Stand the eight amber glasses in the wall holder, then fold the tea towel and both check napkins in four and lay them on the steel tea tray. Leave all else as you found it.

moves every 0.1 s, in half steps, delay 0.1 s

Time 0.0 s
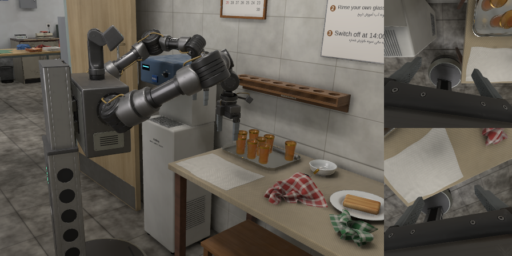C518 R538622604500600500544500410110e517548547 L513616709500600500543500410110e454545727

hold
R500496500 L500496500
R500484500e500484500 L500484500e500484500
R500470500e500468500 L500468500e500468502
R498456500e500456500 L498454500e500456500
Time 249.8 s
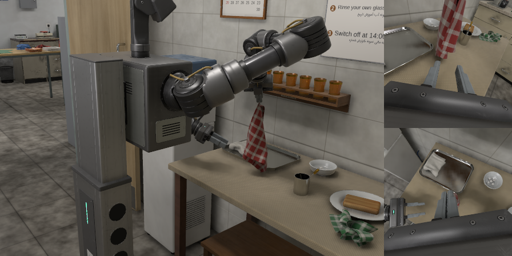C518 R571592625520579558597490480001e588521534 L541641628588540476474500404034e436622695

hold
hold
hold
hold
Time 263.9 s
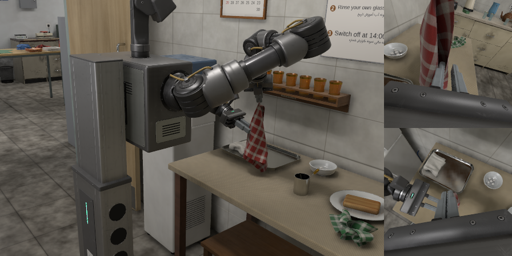C518 R571592625520579558597490480001e588522534 L564625619566534433428500430015e464600698

L494542501500504500500
L492542503500506502500
L491542505500506500500
L492542503500504500500e497512496
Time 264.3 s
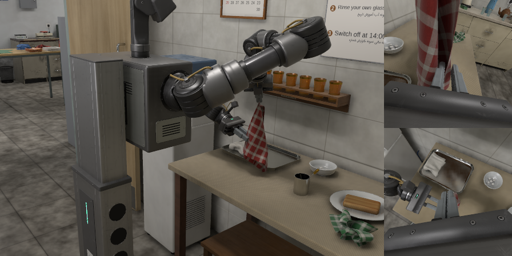C518 R571592625520579558597490480001e588522534 L563633620563534430426500433015e463604696

L492542503500504500500
L494538503500504500500
L494532503500504500500
L496524501
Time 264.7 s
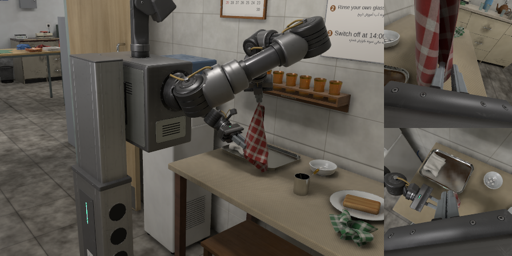C518 R571592625520579558597490480001e588522534 L562642620561534428424500435015e462607695

L498514502
hold
L500500500
hold
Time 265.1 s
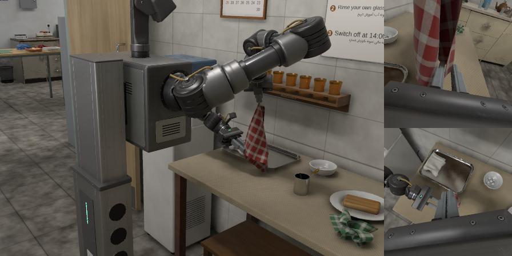C518 R571592625520579558597490480001e588522534 L561645621560534428423500436015e462608695

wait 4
L500498500500500500492
L500498500500500500492
L500500500500500500492
L500500500500500500494
hold
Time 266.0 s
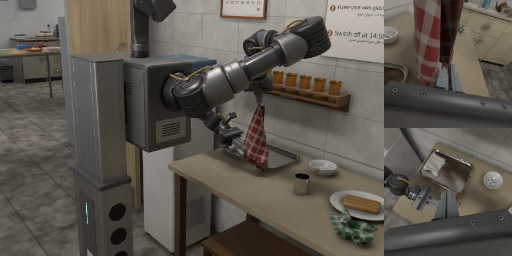C518 R571592625520579558597490480001e588522534 L561644621560534428423500436002e462608695

hold
hold
hold
hold
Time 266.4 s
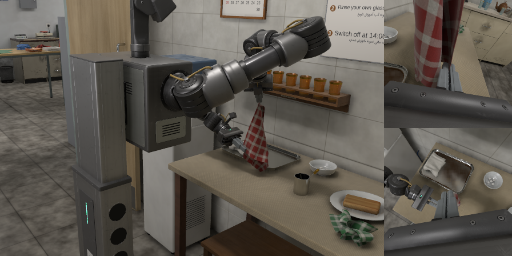C518 R571592625520579558597490480001e588522534 L561644621560534428423500436002e462608695

hold
hold
hold
hold
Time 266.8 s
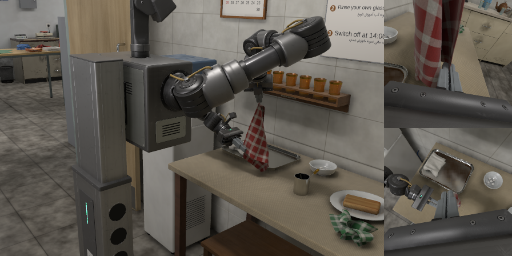C518 R571592625520579558597490480001e588522534 L561644621560534428423500436002e462607695

hold
hold
hold
hold
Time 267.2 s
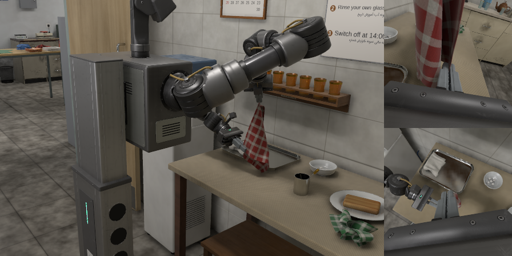C518 R571592625520579558597490480001e588522534 L561644621560534428423500436002e462607695

hold
hold
hold
hold
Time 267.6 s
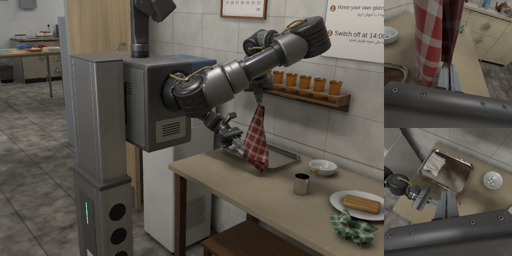C518 R571592625520579558597490480001e588522534 L561644621560534428423500436002e462608695

hold
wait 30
R498500498498500500500 L493496505504500503500
R499500496496500501500 L485494510505500507500
R497500496494500503500 L478490513509498509500
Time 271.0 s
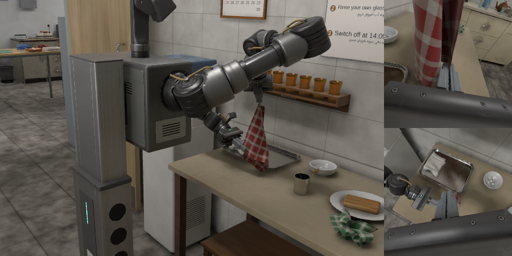C518 R571592625520579558597490480001e588521535 L561644621560535428423500436002e462607696

R497500496492502503500 L474490513511498511500
R497502494492502503500 L472486514512496514500
R497502494490502503500 L470484516512496514500
R495504491489500505500 L469482518514496516500
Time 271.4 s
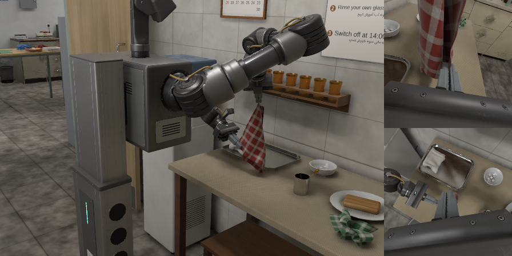C518 R571592624518583552598491480001e587520536 L555642624558546433425498434002e459599701

R493504491489500505500 L467480518516498518500
R495506491487502504500 L465478520516496518500
R495506489485502504500 L463478519518496518500e506438517
R493508489485500504500 L463476517517496520500e512432514
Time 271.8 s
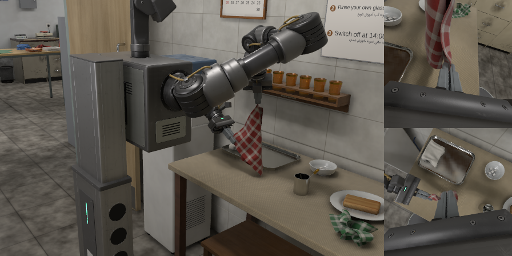C518 R570593622516588545598493480001e586518539 L548637628554560441427497431002e459589705

R491510489487500504500 L463474517519496523500
R493512489487502504500e490490515 L463476517519496523500
R494512487485502506500 L464474515519496523500
R491512489485502506500 L464472515519496523500
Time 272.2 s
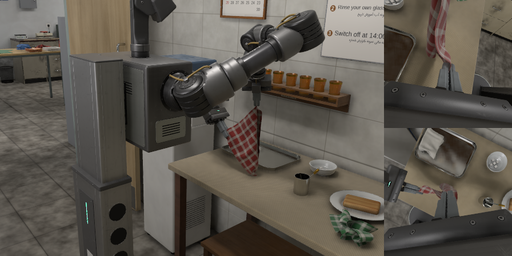C518 R568595620513592537598494480001e585517541 L541633632546573450430496429002e462578706

R490514487483502506500 L466470516521496523500
R490516487485500506500 L468470512521494523500
R492516487485500504500 L468470510521494523500
R492518487485502504500 L471470508519496523500
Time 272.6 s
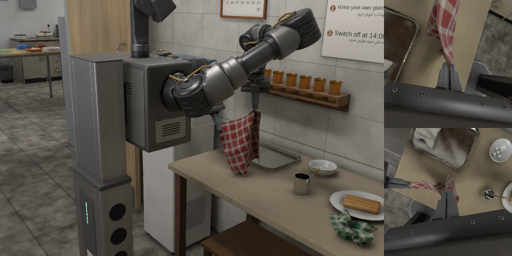C518 R566598617509596526598496480001e583517544 L534627635536586464433496425002e467563704

R490518487485502506500 L471470508519496523500
R489520489487500506500 L473470508519496521500e531420468
R491520489487500504500 L475470507517496520500e527410461
R492520487487502504500 L477472503517496520500e523410461
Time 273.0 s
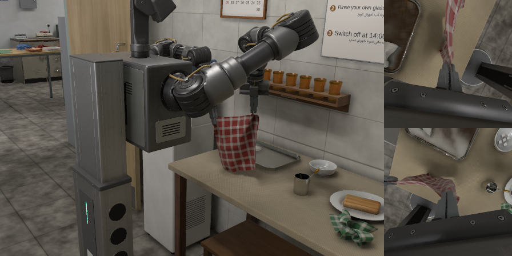C518 R564602615505599515598498480001e583518549 L527620638522595479437497422002e474544697

R492518487487502504500 L480472501516496518500e522420457
R491518489487500504500 L482476502514496516500e519438460
R493518491490500503500 L483476504514496516500e517444460
R493516491492502503500 L486478502512496516500e515448460
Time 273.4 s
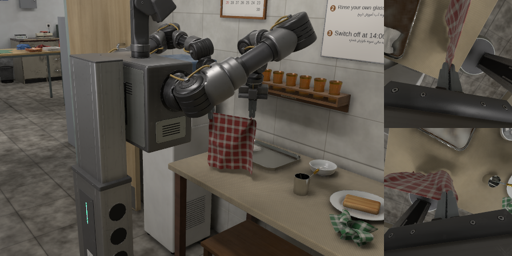C518 R562606612502600506598499479001e582519553 L523615638510599491440498420002e478530689

R493516491492502503500 L488480500510496513500e513454461
R495514491494500503500 L490482499509498511500e510462467
R497510494494500501500 L492486501509498509500e508468473
R498506498 Le504480482
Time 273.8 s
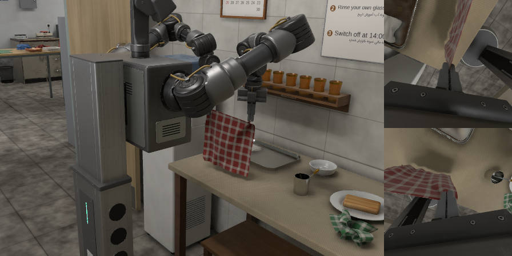C518 R561610610500600501598500479001e582521555 L521611639501600498442499419002e480521682

R498502500
hold
hold
hold
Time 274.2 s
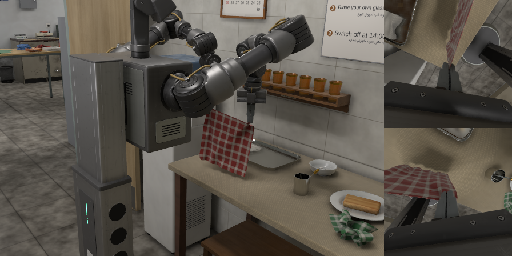C518 R561610610500600500598500478001e582521555 L521610639500600500442500418002e480520681

hold
hold
hold
hold
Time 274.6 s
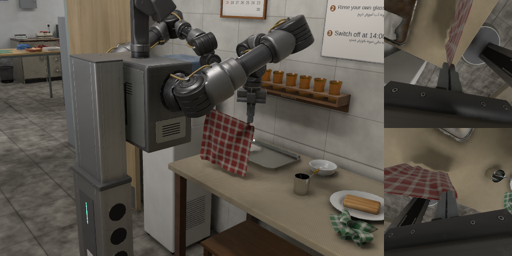C518 R561610610500600500598500478001e582521555 L521610639500600500442500418002e480520681

hold
hold
hold
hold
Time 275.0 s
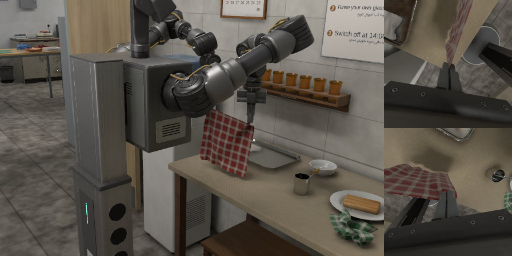C518 R561610610500600500598500478001e582521555 L521610639500600500442500418002e480520681

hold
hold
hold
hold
